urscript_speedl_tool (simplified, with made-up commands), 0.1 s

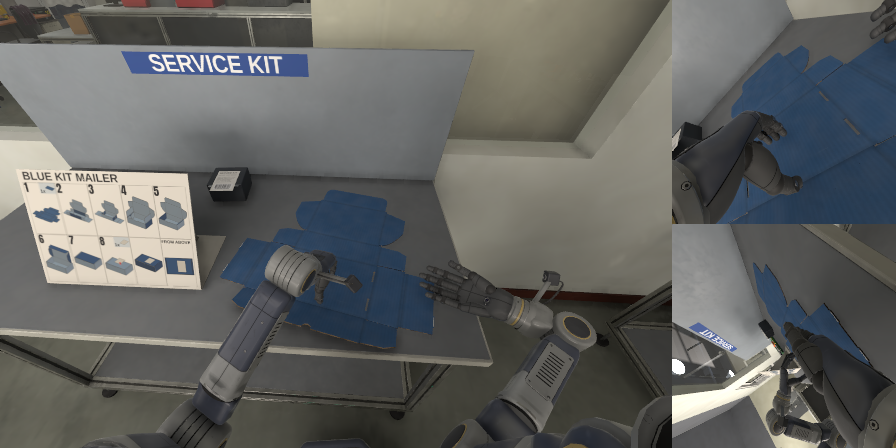R 247 480 341, -79 -56 24, -35 74 57, 28, tips 55 104 74, 27 141 100, 4 154 102, -18 145 97, -39 120 89. L -27 579 365, 0 100 -1, -28 -1 -96, 68, tips 15 -6 124, 21 -88 125, 4 -89 125, -12 -89 122, -27 -86 110. Base. Camera 1475, 0 71 71, 100 0 0

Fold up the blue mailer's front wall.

right: speedl(in_tool([0.000, 0.000, 0.000, 0.00, 0.00, 0.00]), a=5)
right: rq_move(179)
right: set_thumb([0.000, 0.000, 0.000])
right: set_index([0.000, 0.000, 0.000])
right: set_middle([0.000, 0.000, 0.000])
right: set_ring([0.000, 0.000, 0.000])
right: set_little([0.000, 0.000, 0.000])
left: speedl(in_tool([-0.006, 0.003, 0.067, 0.04, -0.04, 0.01]), a=5)
left: rq_move(83)
left: set_thumb([0.000, 0.000, 0.000])
left: set_index([0.000, 0.000, 0.000])
left: set_middle([0.000, -0.021, 0.000])
left: set_ring([0.000, 0.009, 0.000])
left: set_little([0.000, 0.000, 0.000])
set_base([0.000, 0.000, 0.00])
